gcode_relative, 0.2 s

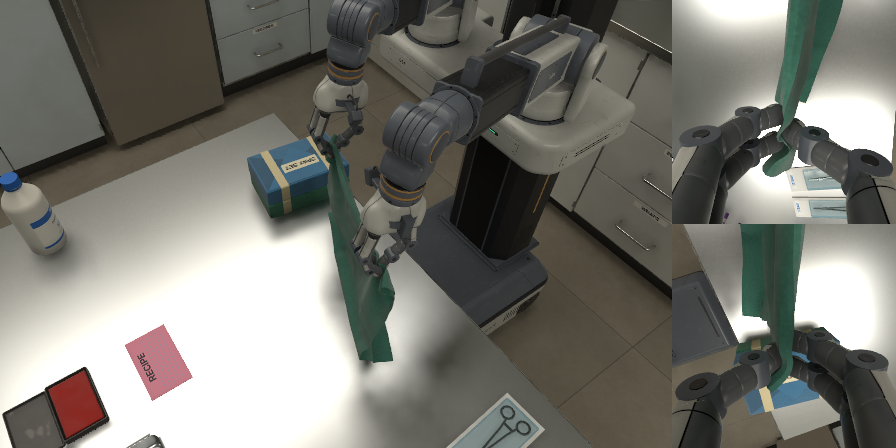R 538 100 1107, 15 -2 -99, 96 -24 15, 0, tips 0 -7 143, 12 6 145, -12 6 145. L 625 353 1106, 15 -2 -99, -96 23 -15, 0, tips 0 7 143, 12 -6 145, -12 -7 145. Camera 963 734 1810, -36 -53 -77, -82 57 0

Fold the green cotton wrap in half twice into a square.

T1 G91 G1 X-6.4 Y1.6 Z17.0 A-0.2 B-0.8 C2.1 S0.0
T2 G91 G1 X-17.1 Y5.9 Z17.5 A-0.4 B-0.9 C2.1 S0.0
